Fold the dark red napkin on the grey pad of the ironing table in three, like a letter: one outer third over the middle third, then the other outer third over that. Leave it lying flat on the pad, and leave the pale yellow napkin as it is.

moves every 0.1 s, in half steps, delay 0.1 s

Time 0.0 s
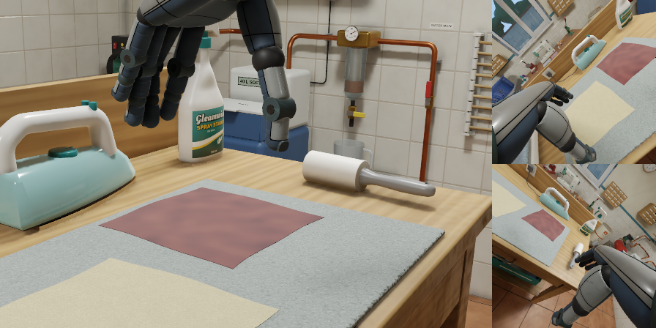C515 R600519441500600500422501562093t515490622i521603619m504605623r487605619l472601598e707460429 L495524370501600501578500437093t515510622i521397619m504395623r487394619l472398598e588441369

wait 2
Li501500500r500508502l500502501
Li502500500m501500500r500536501l501519507
Lm502500500r501558485l504543503
Li502500500r503562465l508561482
Lr504540462l509550468
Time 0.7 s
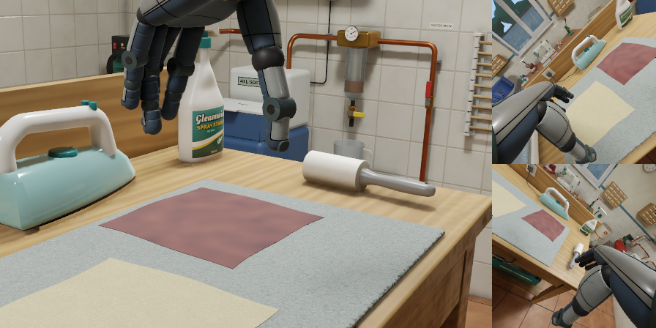C515 R600519441500600500422500562093t515490622i521603619m504605623r487605619l472601598e707460429 L495524370501600501578500437093t515510622i523397619m505395623r487428621l473417605e588441369

Lr503517471l507527470
Ll503507486
Ll501501495
L500500502r500501497l501501497
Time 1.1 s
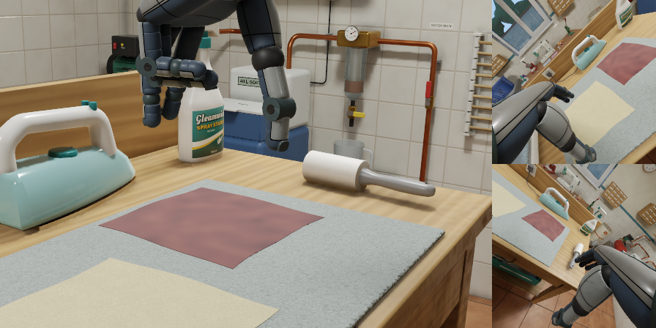C515 R600519441500600500422500562093t515490622i521603619m504605623r487605619l472601598e707460429 L495524370500600501578500437093t515510622i524397619m506395623r491468581l481467574e588441369

L500504508502504500500
L500510518502508500500
L497518530504512500500e484502504
L497524542506516502500e478504505
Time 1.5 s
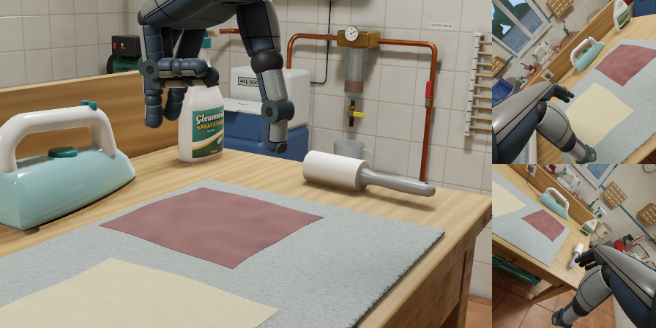C515 R600519441500600500422500562093t515490622i521603619m504605623r487605619l472601598e707460429 L495525372500600502576501435093t515510622i524397619m506395623r491469579l481468571e587441369

L498530556510520502500e474502501
L500536568512524502500e466502499
L502538576514528504500e462504499
L506540584518528508500e458506499
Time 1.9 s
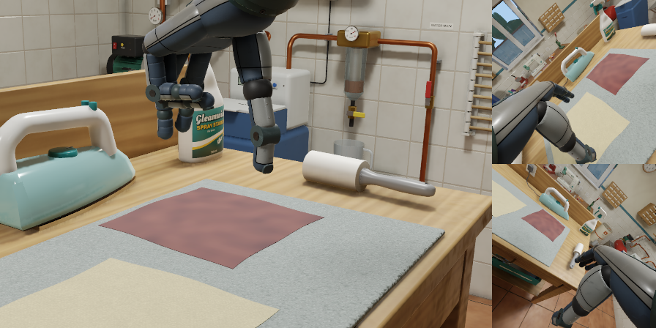C515 R600519441500600500422500562093t515490622i521603619m504605623r487605619l472601598e707460429 L495531384500600508565506425093t515510622i524397619m506395623r491469579l481468571e581442370

L509540594524528511500e452506499
L511540600526528511500e446510497
L513538604530524513500e444514496
L517532609532520517500e444516494
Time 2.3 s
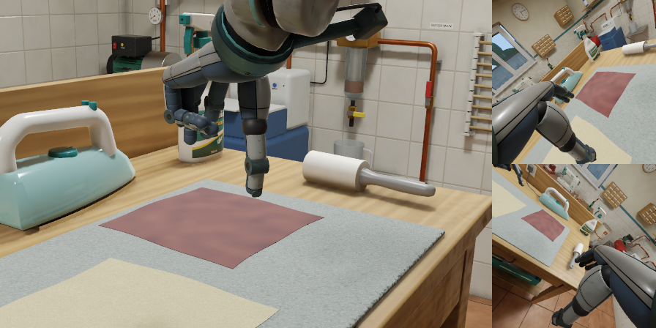C515 R600519441500600500422500562093t515490622i521603619m504605623r487605619l472601598e707460429 L497539405496597524547523415093t515510622i524397619m506395623r491469579l481468571e571444370

L519526609533514519500e440518492
L517518607533508519500e438522490
L513512600533500521500e438526490
L509506594531490521500e438530488
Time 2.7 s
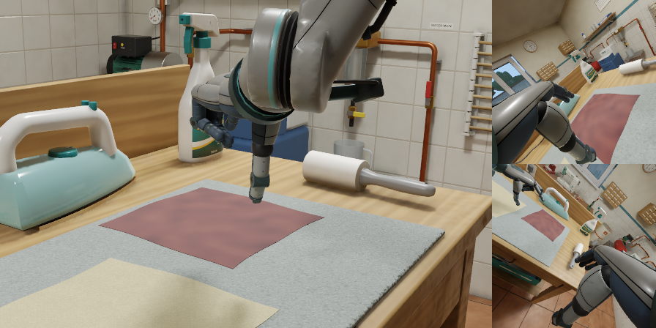C515 R600519441500600500422500562093t515490622i521603619m504605623r487605619l472601598e707460429 L501545429488588547533548419093t515510622i524397619m506395623r491469579l481468571e559448369

L506502582527482519500e440532484
L500496570524476517500e440534482
L494494558518470512500e443536480
L491496544510466508500e447536481
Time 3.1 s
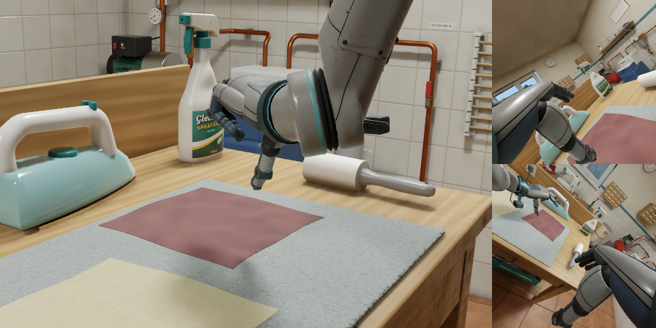C515 R600519441500600500422500562093t515490622i521603619m504605623r487605619l472601598e707460429 L501544448471573561533568435093t515510622i524397619m506395623r491469579l481468571e546454366

L489500532502462502500e451538479
L487502520494462498500e453538475
L490506508486464492500e457538473
L494506500482468486500e463536473
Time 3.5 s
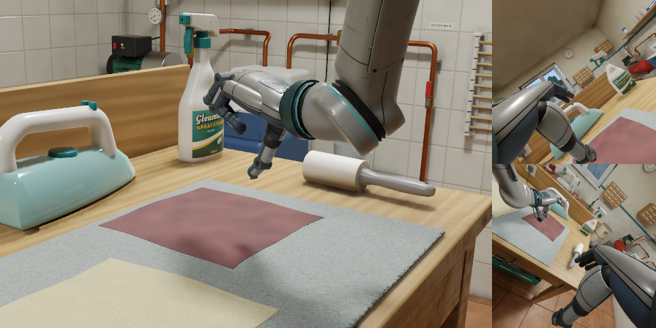C515 R600519441500600500422500562093t515490622i521603619m504605623r487605619l472601598e707460429 L498544455453571552548570448093t515510622i524397619m506395623r491469579l481468571e535463361

L500508494480474481500e465536471
L504508492479478477500e469534471
L508508488477484475500e473532473
L514506488479490473500e477530473
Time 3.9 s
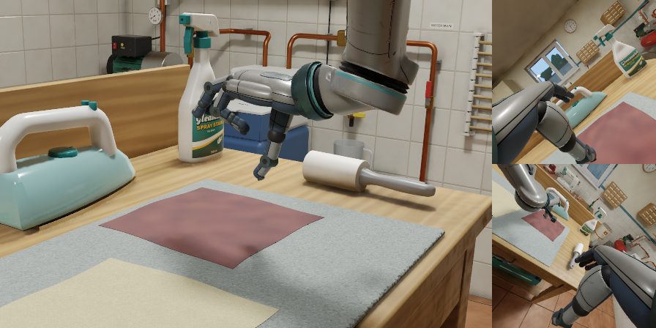C515 R600519441500600500422500562093t515490622i521603619m504605623r487605619l472601598e707460429 L498545454455584531568555451093t515510622i524397619m506395623r491469579l481468571e527470355

L516502488481494473500e479530473
L518500488483498474500e483526476
L516496488485502476500e487522478
L516496490487504480500e489520480
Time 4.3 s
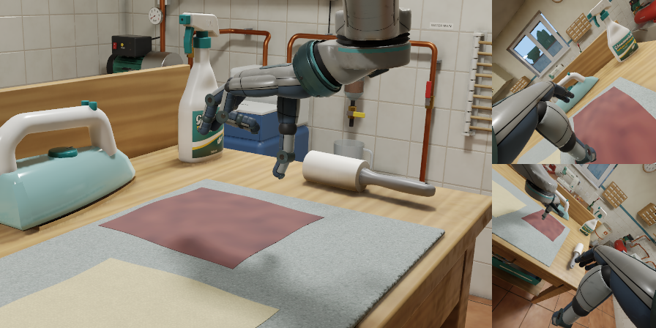C515 R600519441500600500422501562093t515490622i521603619m504605623r487605619l472601598e707460429 L502546451471594516579533448093t515510622i524397619m506395623r491469579l481468571e522477350

L516496492490504482500e490516484
L512494494494504484500e492512486
L508494496496502488500e494512490
L506498496496502494500e498506494
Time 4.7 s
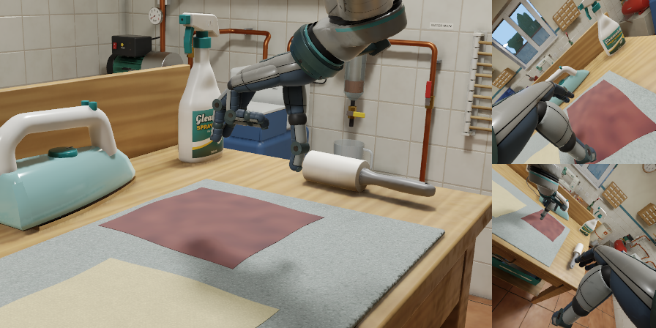C515 R600519441500600500422500562093t515490622i521603619m504605623r487605619l472601598e707460429 L506545449485599509581517444093t515510622i524397619m506395623r491469579l481468571e520480346

hold
hold
L500502502t500499500i500501500m500501500
L496512504500500498500t500488500i500510503m500512500
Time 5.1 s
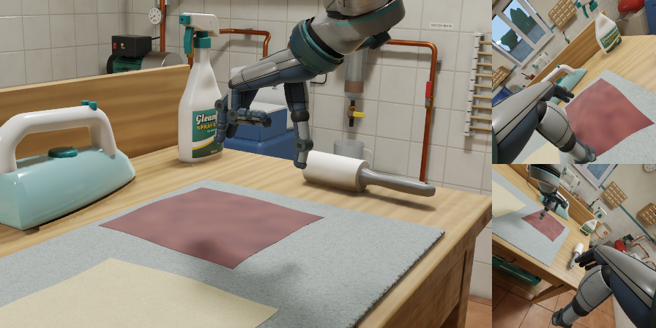C515 R600519441500600500422500562093t515490622i521603619m504605623r487605619l472601598e707460429 L506545448488599508581514443093t515510622i524397619m506395623r491469579l481468571e520481345

L492526506
L492532508t500489500m500512500
L492532510t500489500i500510502m500511500
L492532508500500498500t500494500i500502500m500503500r500500499l501500499
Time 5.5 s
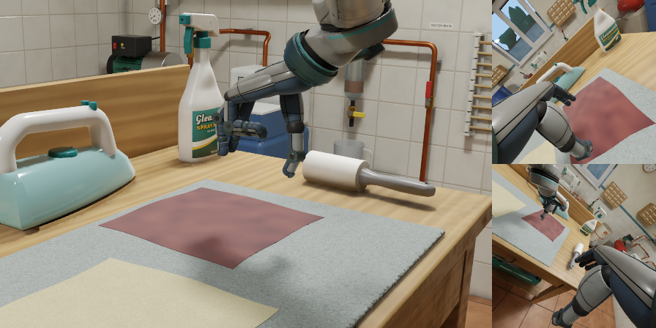C515 R600519441500600500422500562093t515490622i521603619m504605623r487605619l472601598e707460429 L505550449489599508581513443077t515499622i524406622m506407623r491469579l481468571e520482347

L492532508t501479498i499510501m500509499r500501497l501500497
L492530508t500499500i500504500m500503500r500500499l501500500
L492532508498500500500t500501500
L492532508t500499500i500505500m500505500l501500501
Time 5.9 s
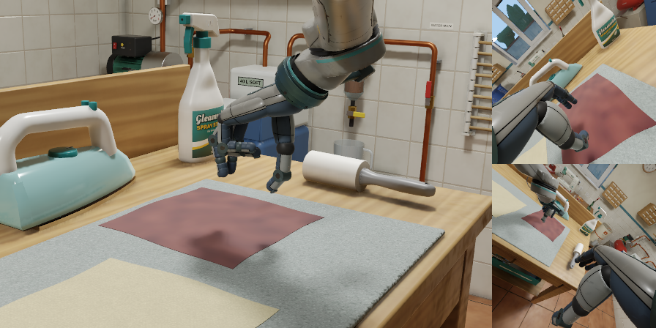C515 R600519441500600500422500562093t515490622i521603619m504605623r487605619l472601598e707460429 L504557451490599507581512443054t516484622i524415623m506416623r491469577l482468569e520484351

L492530508500502498500t501478496i499514500m500513498r500501496l501500497
L492532508t500502500i500499500m500499500r499500500l500499501
L492532506r500500501
L496526504500500500500l500499502
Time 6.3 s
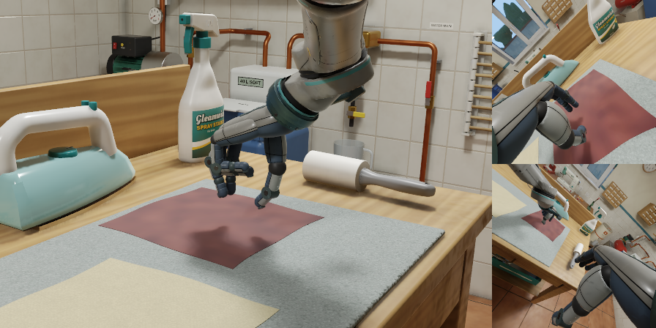C515 R600519441500600500422500562093t515490622i521603619m504605623r487605619l472601598e707460429 L502564453491599506581511442038t516476621i523423623m506423622r491469576l482468568e520486354

L500522502
L500518502
L500516500
L500510498
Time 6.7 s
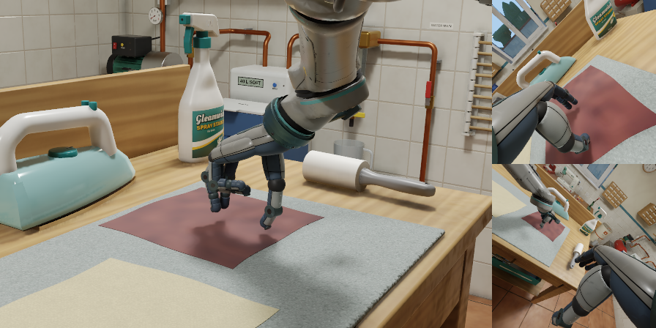C515 R600519441500600500422500562093t515490622i521603619m504605623r487605619l472601598e707460429 L501569454491599506581511442060t515490622i524415623m506415623r491469578l482467570e520488356

hold
hold
L500500500
hold
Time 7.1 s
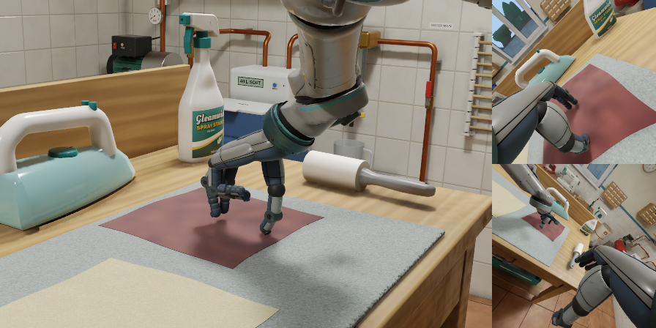C515 R600519441500600500422500562093t515490622i521603619m504605623r487605619l472601598e707460429 L501570454491599506581511442060t515490622i524415623m506415623r491469578l482467570e520489357

L500506500
L500510500
L500510500
hold
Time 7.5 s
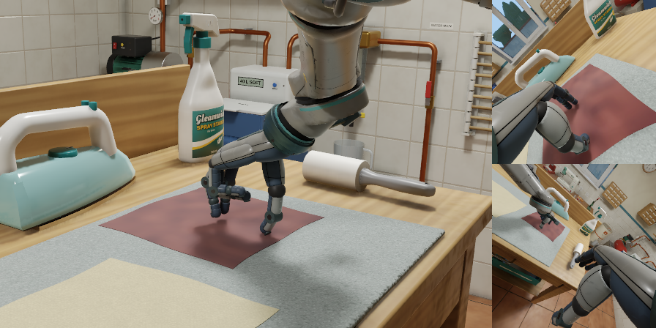C515 R600519440500600500422500562093t515490622i521603619m504605623r487605619l472601598e707460429 L501571454492599507581511442060t515490622i524415623m506415623r491469578l482467570e520489357

L498510500
hold
hold
L502510496
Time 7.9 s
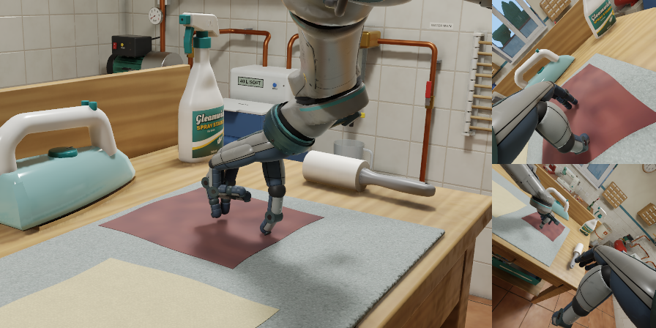C515 R600519440500600500422500562093t515490622i521603619m504605623r487605619l472601598e707460429 L501571454492599506581510442060t514490622i524415623m506415623r491469578l482467570e520489357

L508508492
L516508486
L522508483t501504501
L525506481t501507501
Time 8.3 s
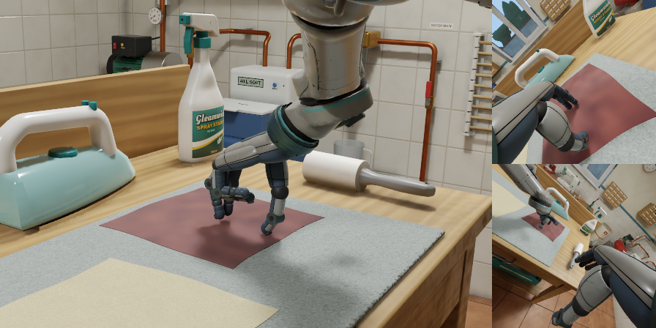C515 R600519441500600500422501562093t515490622i521603619m504605623r487605619l472601598e707460429 L503571452492599507581511442055t515485621i524415623m506415623r491469578l482467570e519489356

L527506481t501509501e496504490
L526508483t501510501e496504490
L525508481t501510500e496504488
L525508481t501511500
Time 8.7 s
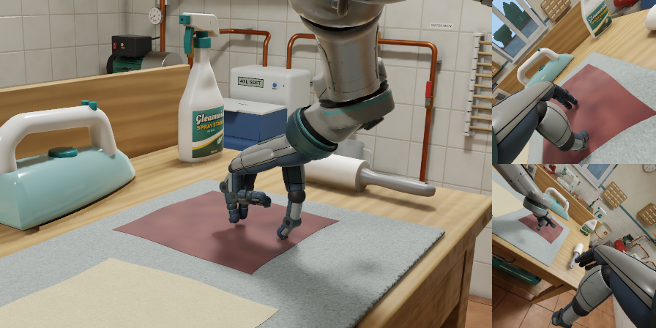C515 R600519440500600500422500562093t515490622i521603619m504605623r487605619l472601598e707460429 L508571449491599507581511442055t515485622i524415623m506415623r491469578l482467570e519488353

L527508481t501512500
L527506481
L525508481498500500500t500510501
L520508485
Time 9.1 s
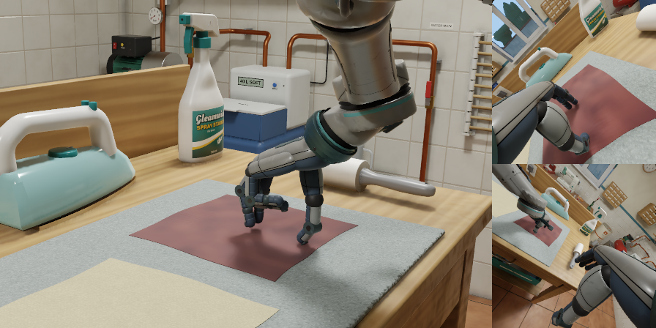C515 R600519441500600500422500562093t515490622i521603619m504605623r487605619l472601598e707460429 L513571445491599507581511442060t516490621i524415623m506415623r491469578l482467570e518488351

L514506488
L510500490
L508492492500500502500
L506484496502500502500t500504499
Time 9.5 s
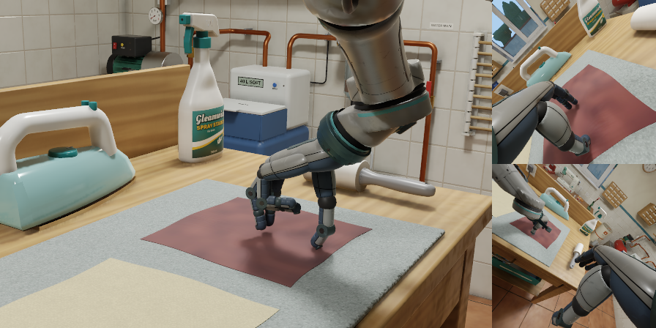C515 R600519441500600500422500562093t515490622i521603619m504605623r487605619l472601598e707460429 L516570443492599506581510442064t515494622i524415623m506415623r491469578l482467570e518487349

L506478496502500502500t500496500
L514484490502500502500t500493500
L522492485
L526496483500500502500t500496500
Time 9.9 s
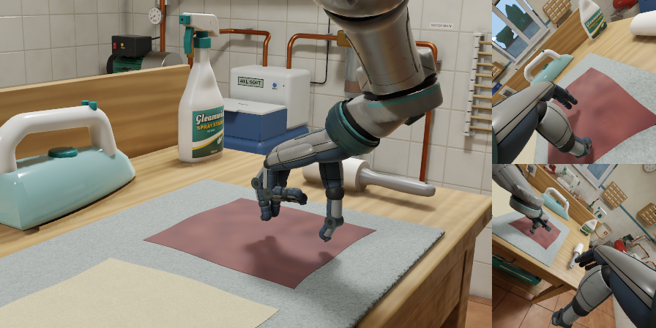C515 R600519441500600500422500562093t515490622i521603619m504605623r487605619l472601598e707460429 L518567441490599507581512442064t515494622i524415623m506415623r491469578l482467570e518486347

L527494481500500502500
L527494481
L524496483
L516498490500500500500
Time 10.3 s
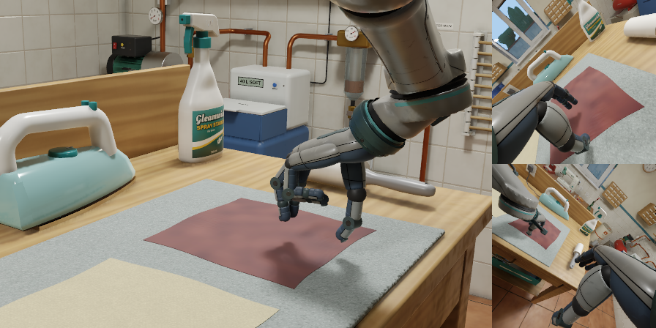C515 R600519441500600500422500562093t515490622i521603619m504605623r487605619l472601598e707460429 L524566437489599508580513442060t516490622i524415623m506415623r491469578l482467570e518485345

hold
hold
L500500500
L500502498
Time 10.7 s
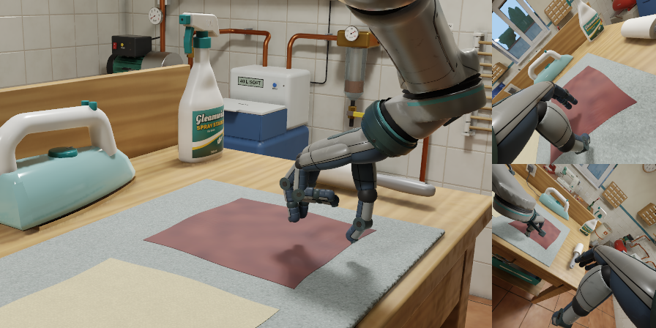C515 R600519441500600500422501562093t515490622i521603619m504605623r487605619l472601598e707460429 L526565436489599508581514442060t516490622i524415623m506415623r491469578l482467570e518485345

L500508492500498500500
L500516488500496500500
L498520490
L498522496
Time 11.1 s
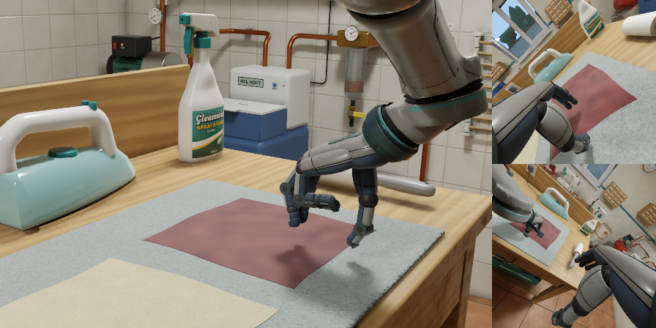C515 R600519441500600500422500562093t515490622i521603619m504605623r487605619l472601598e707460429 L526567434489599508581514443060t516490622i524415623m506415623r491469578l482467570e518485345

L500520500
L500518500
L500512500e498512504
Le498510502
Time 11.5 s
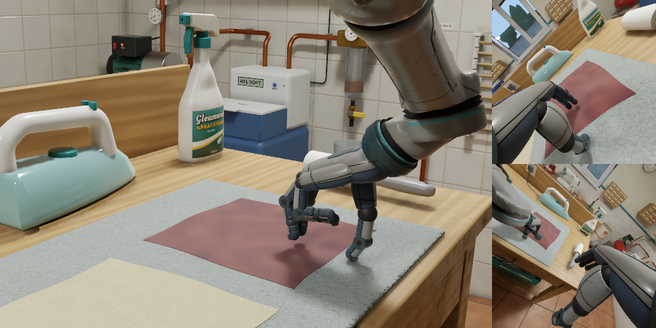C515 R600519440500600500422500562093t515490622i521603619m504605623r487605619l472601598e707460429 L526571434489599508581514444060t515490622i524415623m506415623r491469578l482467570e518486346

hold
hold
L494510502
L490508504
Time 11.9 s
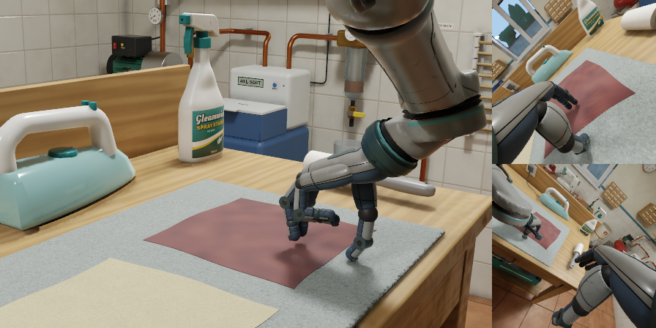C515 R600519440500600500422500562093t515490622i521603619m504605623r487605619l472601598e707460429 L526571434490599508581513443060t515490622i524415623m506415623r491469578l482467570e518487346

L486508506
L484508508
L484510510
L486510508t500497500
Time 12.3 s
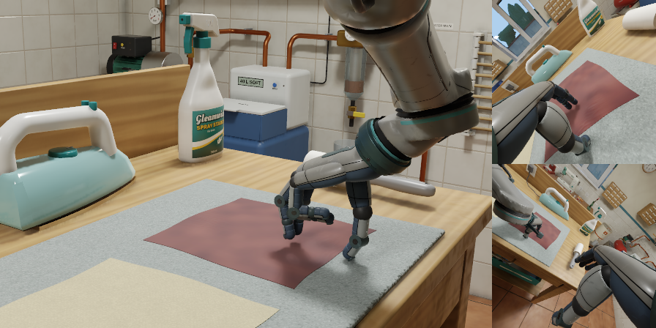C515 R601519440500600500422500562093t515490622i521603619m504605623r487605619l472601598e707460429 L524571435490599507582513443062t515492622i524415623m506415623r491469578l482467570e518487346

L486510508
L484510508t501496500
L484510508
L486508506502500504500t500496500
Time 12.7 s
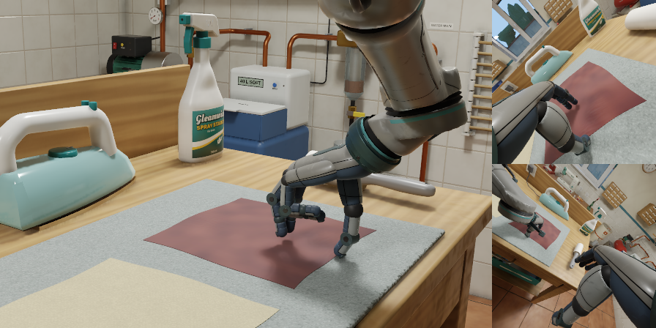C515 R601519440500600500422500562093t515490622i521603619m504605623r487605619l472601598e707460429 L522570437490599507581513443062t515492622i524415623m506415623r491469578l482467570e518487347

L490506504508500514500t500495500
L494502502513498522500
L498502500517498526500
L498500500517500528500t500496500
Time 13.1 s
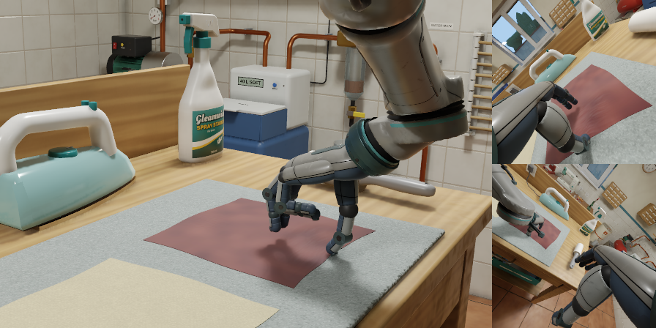C515 R601519440500600500422500562093t515490622i521603619m504605623r487605619l472601598e707460429 L520570438482598512580521445061t515491622i524415623m506415623r491469578l482467570e518487348

L500500498517500526500
L500500500517500526500
L500500498517500528500e509498538
L502498498517500526500t500501500
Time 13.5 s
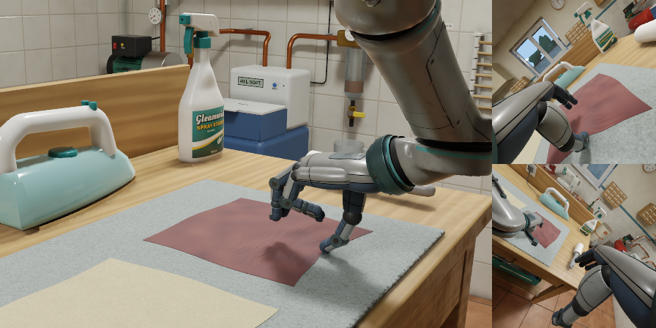C515 R600519440500600500422500562093t515490622i521603619m504605623r487605619l472601598e707460429 L520568438465590524574543449057t515487622i524415623m506415623r491469578l482467570e520485353

L502498498517500526500t499502500
L502496500515500524500t499503500
L498496502510500516500t499504500
L494496504
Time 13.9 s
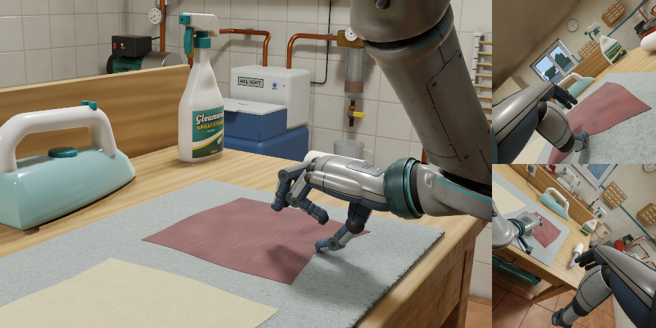C515 R600519441500600500422500562093t515490622i521603619m504605623r487605619l472601598e707460429 L520567438449579535565562455057t515487622i524415623m506415623r491469578l482467570e523484362

L494496502t500503500
L494496502
L494496504t501500500
L494496506
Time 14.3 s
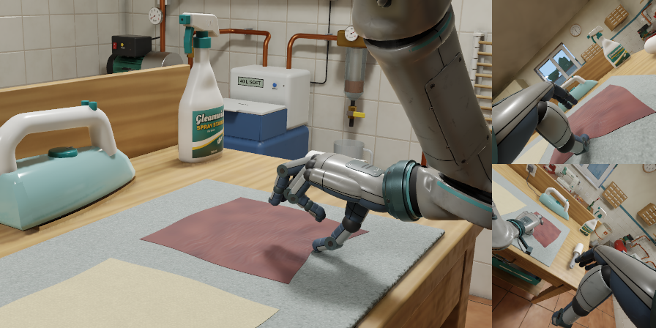C515 R600519440500600500422500562093t515490622i521603619m504605623r487605619l472601598e707460429 L519566439447577536563564457061t515491622i524415623m506415623r491469578l482467570e523484363

L494494506t500499500
L494494504t500500501i500501500m500501500
L494494504t500495500i500503500m500503500r500500498l501500499
L492494506t500499500i500501500m501500500r500500499l501500501
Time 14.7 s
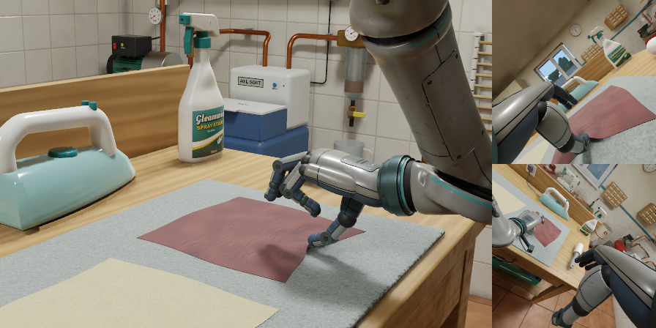C515 R600519441500600500422500562093t515490622i521603619m504605623r487605619l472601598e707460429 L518565440447577536563564456060t515490622i524415623m506415623r491469578l482467570e523483362

L492492506t500495499i500503500m500503499r500500499l501500500
L494492504t500501500i500501500m500501500l500500501
L494494504t500501500i499500500m499500500
L494494504t500501500i500501500m500500501
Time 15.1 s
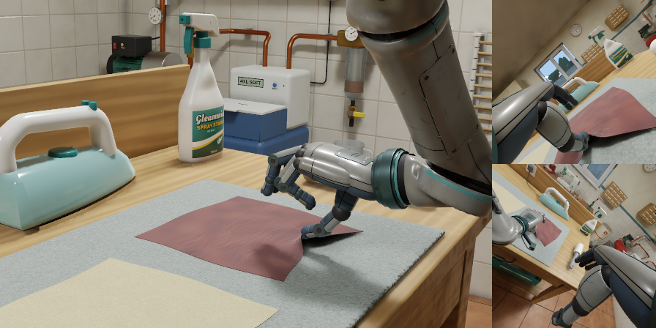C515 R600519441500600500422500562093t515490622i521603619m504605623r487605619l472601598e707460429 L516563441447577536563564457054t515487622i524418623m506418622r491469578l482468570e523483361

L494494504i500499500
L494494504i500501500m501500500
L502496500500500498500t500495500i500503500m500503499r500500499l501500499
L510498494498500496500t500498500i500502500m500501499r499500500l501500501
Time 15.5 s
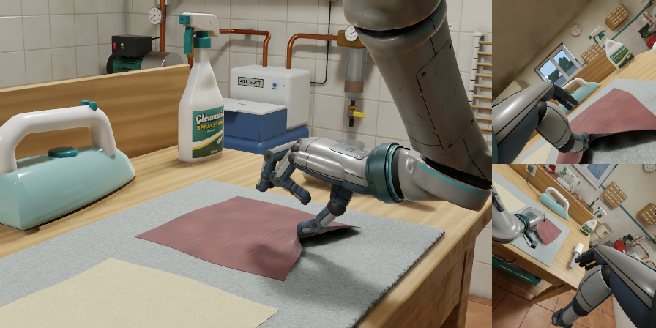C515 R600519441500600500422500562093t515490622i521603619m504605623r487605619l472601598e707460429 L515562441447577536563564457055t515488622i524418623m506418623r491469578l482468570e522483360

L514500490498500496500t500497500i500502500m500503500r500500499l501500500
L514502488498500496500t499500500m500501500r500500501l500500501
L514502488496500496500t500498500i500503500m500502500r500500499
L514502490t500499500i500501500m500501500r499500500
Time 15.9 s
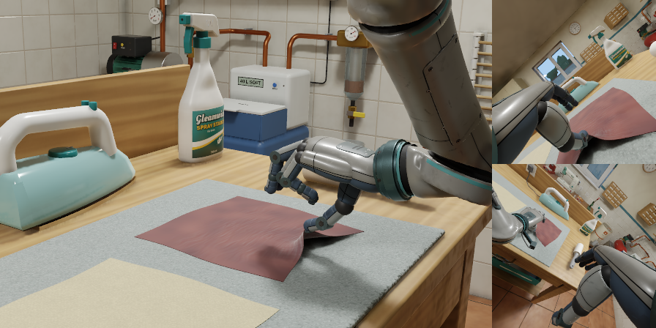C515 R600519441500600500422500562093t515490622i521603619m504605623r487605619l472601598e707460429 L518562440449579535565562456050t515485622i524420623m506420623r491469578l482468570e522482358

L516504490498500498500t500497500i500502500m500502500r500500499l501500500
L516510488t500499500
L516512488498500498500t500497500i500503500m500502500e498506504
L514510490t500501500i500499500m500499500
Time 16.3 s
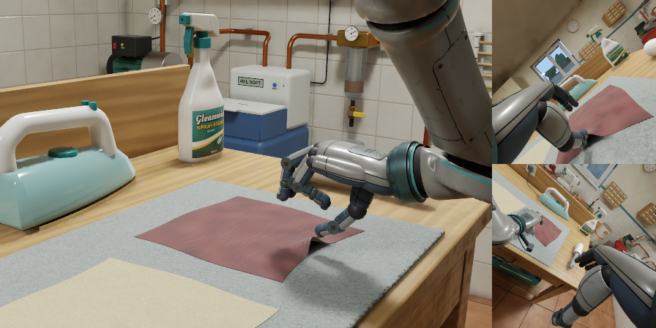C515 R600519441500600500422500562093t515490622i521603619m504605623r487605619l472601598e707460429 L521563437450580534566560454046t515483622i524422623m506422623r491469578l482468570e523481359

L510512494500500498500
L504514498t500503500i500497500m500497500
L500512502
L498512502
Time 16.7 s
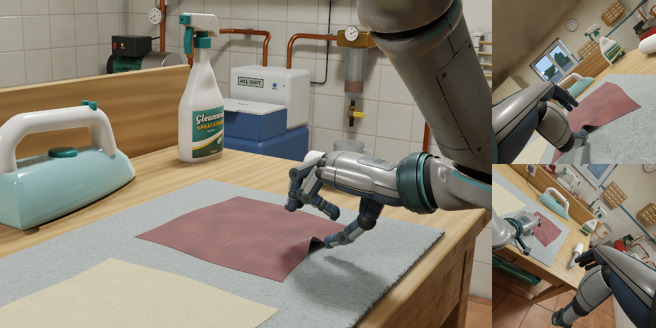C515 R600519441500600500422500562093t515490622i521603619m504605623r487605619l472601598e707460429 L523566436451581534567559454048t515484622i524421623m506421623r491469578l482468570e523483360

L498508500
hold
hold
L496500504t500497500i500502500m500501500
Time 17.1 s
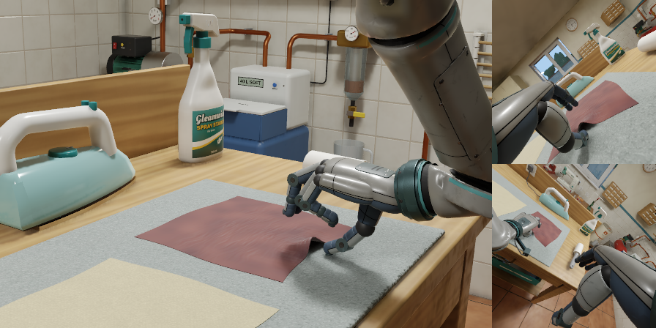C515 R600519441500600500422501562093t515490622i521603619m504605623r487605619l472601598e707460429 L523567436451581533567559454050t515485622i524420623m506420623r491469578l482468570e523483361

L490502508t500492499i500504500m500504500r500501497l501500498
L488502508t500498500i500501500m500501500r500500499l500500501
L488502508t500495500i500503500m500503500r500501498l500500499
L488502508t500502500i500501500m500501500r500500501l500499502
